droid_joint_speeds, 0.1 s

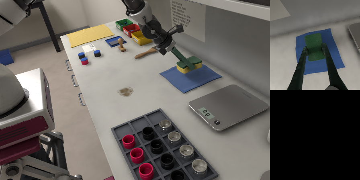R joints -11 58 -3 95 23 -11 -14, 733 81 64, 59 -1 -81, -1 -100 0, 50. Torso joints 330. Camera 264 -644 541, 23 79 -56, 91 -38 -16

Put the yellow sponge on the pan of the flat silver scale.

[-0.01, -0.02, -0.01, 0.00, 0.00, 0.02, 0.00, 0.49, 0.000]
